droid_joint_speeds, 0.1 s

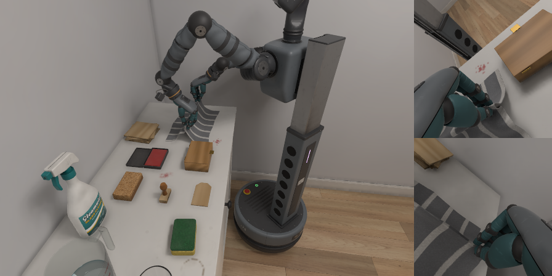R joints 75 -16 -88 84 38 -70 59, 371 261 893, 8 7 -99, 71 69 11, 0, tips 14 40 124, 21 52 126, 2 48 124, -12 47 122, -28 49 109. L joints -17 136 -43 104 -22 66 7, 194 432 894, 8 6 -99, 71 69 10, 0, tips 15 -40 125, 22 -52 126, 8 -50 127, -13 -47 122, -27 -49 109. Torso joints 685. Camera -558 851 1461, 66 -46 -60, -59 -81 -3

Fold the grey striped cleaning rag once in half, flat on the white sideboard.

[0.43, -0.02, -0.05, -0.02, -0.07, 0.13, 0.39, 1.00, 0.000, 0.000, 0.000, 0.000, 0.000, 0.000, 0.000, 0.000, 0.000, 0.000, 0.000, 0.000, 0.000, 0.000, 0.000, 0.67, -0.06, 0.27, -0.15, -0.55, 0.35, 0.42, 1.00, 0.000, 0.000, 0.000, 0.000, 0.000, 0.000, 0.000, 0.000, 0.000, 0.000, 0.000, 0.000, 0.000, 0.000, 0.000, 0.001]
